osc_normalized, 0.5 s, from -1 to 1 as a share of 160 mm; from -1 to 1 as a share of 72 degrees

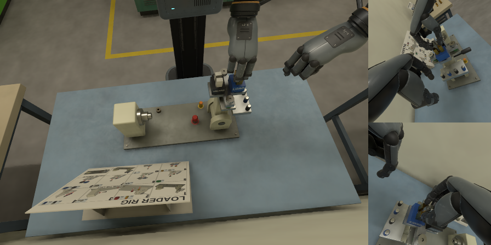R 561 94 336, 0 2 -100, 98 -18 0, 19, tips 17 29 123, 25 64 125, 6 64 125, -13 41 66. L 590 243 344, 0 0 -100, -26 97 0, 19, tips 16 -22 124, 26 -71 125, 6 -44 75, -13 -40 66. Base. Camera 882 -74 752, -40 -1 -92, 10 99 -5

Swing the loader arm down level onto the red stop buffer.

[-0.004, 0.004, 0.088, 0.000, 0.000, 0.000, 0.18, -0.006, -0.063, 0.000, 0.009, 0.068, 0.000, 0.000, 0.062, 0.000, 0.001, -0.001, 0.006, 0.000, 0.000, 0.000, 0.000, 0.000, 0.000, 0.60, 0.000, 0.000, 0.000, 0.000, 0.000, 0.000, 0.000, 0.000, 0.000, 0.000, 0.000, 0.000, 0.000, 0.000, 0.000]
